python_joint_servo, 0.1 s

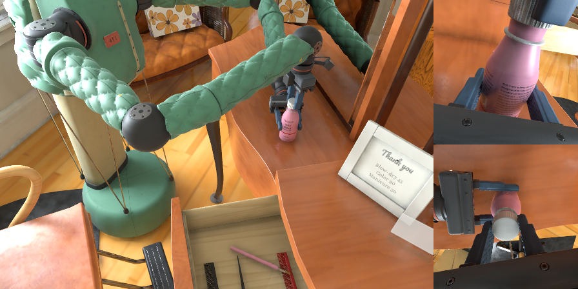R joints 90 26 -81 89 89 -99 -162, 849 -29 155, 0 0 -100, 69 -72 0, 34. L joints 83 40 -100 103 -64 -1 -35, 855 -37 58, 44 -88 -21, -89 -45 0, 55. Torso joints 656. Camera 989 -932 841, -29 64 -71, 91 42 1
right.servo_j([1.578, 0.462, -1.410, 1.549, 1.560, -1.730, -2.823])
right.gripper.move(0.034)
left.servo_j([1.453, 0.699, -1.742, 1.792, -1.118, -0.019, -0.606])
left.gripper.move(0.055)
torso.move(0.656)

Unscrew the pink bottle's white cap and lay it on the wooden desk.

right.servo_j([1.584, 0.463, -1.405, 1.550, 1.563, -1.735, -2.818])
right.gripper.move(0.024)
left.servo_j([1.454, 0.699, -1.743, 1.792, -1.118, -0.020, -0.606])
left.gripper.move(0.045)
